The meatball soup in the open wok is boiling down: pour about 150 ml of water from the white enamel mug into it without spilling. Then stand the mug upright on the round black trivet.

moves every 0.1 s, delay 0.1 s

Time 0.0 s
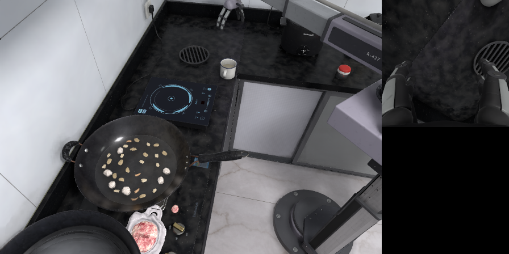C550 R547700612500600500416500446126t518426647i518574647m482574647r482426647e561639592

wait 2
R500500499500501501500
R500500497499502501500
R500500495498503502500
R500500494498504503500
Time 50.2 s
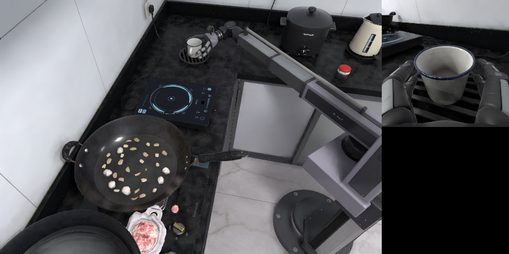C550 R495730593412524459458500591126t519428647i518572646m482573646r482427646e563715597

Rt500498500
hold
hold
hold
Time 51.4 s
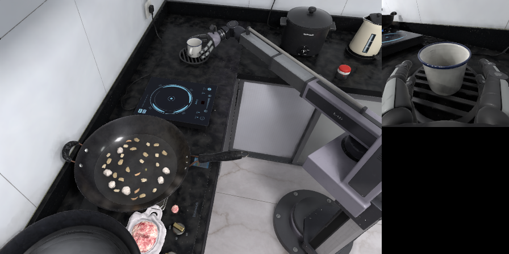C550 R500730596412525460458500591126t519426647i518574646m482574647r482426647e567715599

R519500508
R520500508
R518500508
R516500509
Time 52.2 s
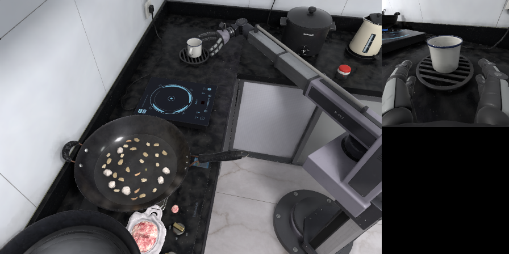C550 R513730602412524459458500591126t519426647i518574646m482574647r482426647e579715604

R504500501
hold
R501500500
hold
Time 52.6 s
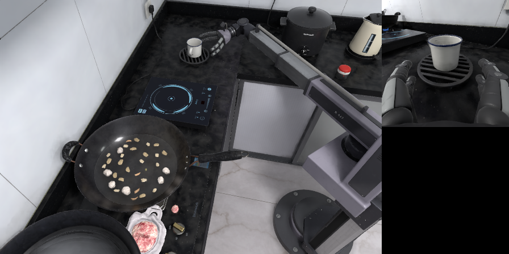C550 R514730602412524460458500591126t519426647i518574646m482574647r482426647e580715605

hold
hold
R500498500
R500492500e500492500
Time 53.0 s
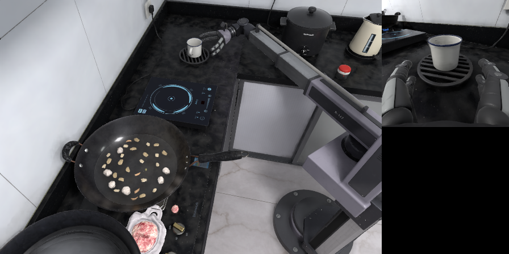C550 R514730602412524459458500591126t519426647i518574646m482574647r482426647e580715605

R500484500e500484500
R500477500e500479500
R500472500e501477500
R500471500e501477500
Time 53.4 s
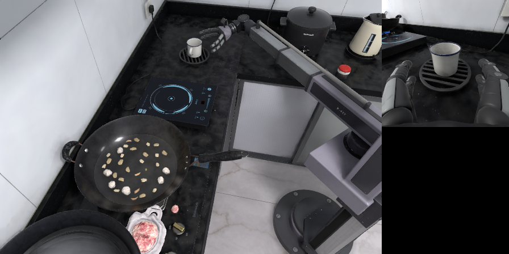C550 R514721602412524459458500591126t519426647i518574646m482574647r482426647e580707605

R500472500e501477500
R500474500e500477500
R500475500e500477500
R500475500e500478500
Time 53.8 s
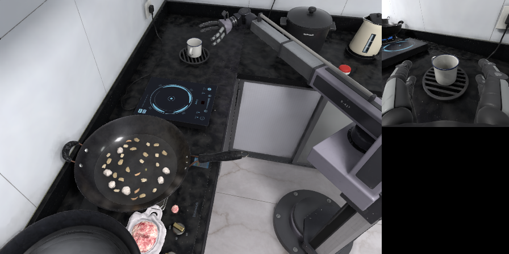C550 R514711602412523459458500591126t519426647i518574646m482574647r482426647e580697605

R500475500e500477500
R500476500e500477500
R500480500e499477499
R500486500e499483499
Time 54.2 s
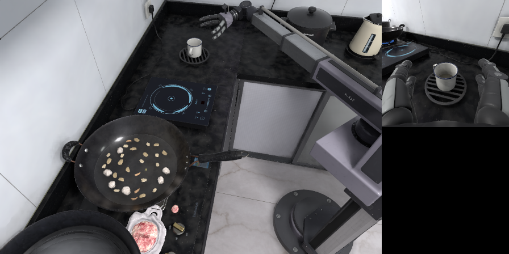C550 R515702602412524459458500591126t519426647i518574646m482574647r482426647e580687605

hold
hold
hold
R500500500
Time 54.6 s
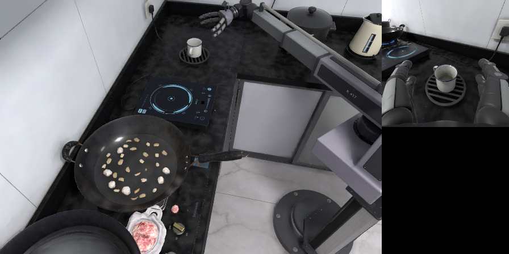C550 R515700602412524460458500591126t519426647i518574646m482574647r482426647e580685605

hold
hold
hold
hold
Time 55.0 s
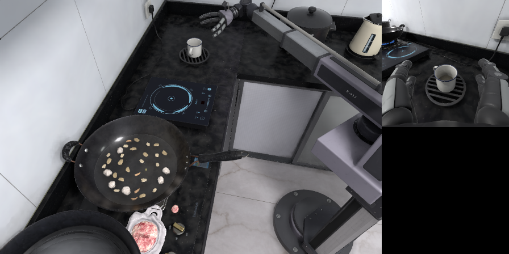C550 R515700602412524460458500591126t519426647i518574646m482574647r482426647e580685605

hold
hold
hold
hold
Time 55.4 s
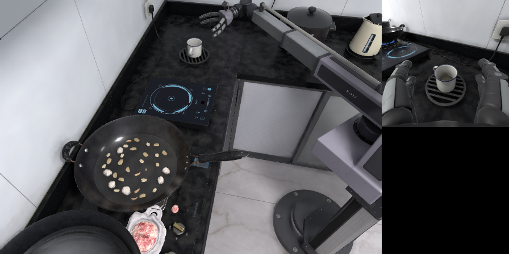C550 R514700602412524460458500591126t519426647i518574646m482574647r482426647e580685605

hold
hold
hold
hold
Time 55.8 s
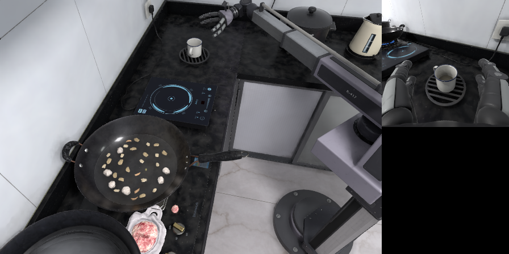C550 R514700602412524460458500591126t519426647i518574646m482574647r482426647e580685605

done
